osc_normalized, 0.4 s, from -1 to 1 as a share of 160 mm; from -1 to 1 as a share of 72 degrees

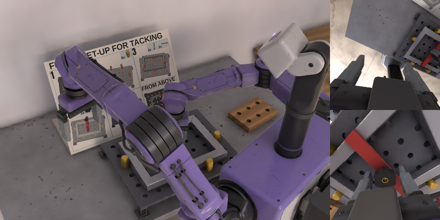R 478 -59 113, 0 0 -100, 71 71 0, 62. L 519 275 376, 0 0 -100, 0 -100 0, 94. Base. Camera -240 762 1226, 51 -55 -66, -71 -70 3

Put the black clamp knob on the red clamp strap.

[0.002, 0.000, 0.001, -0.001, 0.000, 0.637, -0.33, 0.000, 0.000, 0.000, 0.000, 0.000, 0.000, -1.00, 0.000, 0.000, 0.000]
